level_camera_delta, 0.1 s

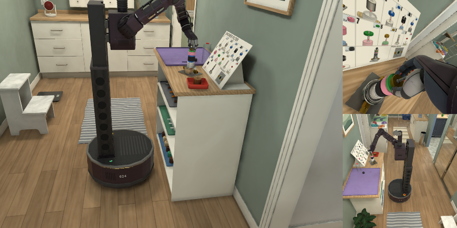R 157 431 1762, 0 100 0, 64 0 -77, 26, tips 10 20 104, 20 59 105, 5 59 105, -8 36 47, -18 35 43. Base. Camera 1463, 2 46 89, 100 -5 0

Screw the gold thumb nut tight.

R501500501500445500511t500492500i500508500m501508500r500499501l500500501 B500500500
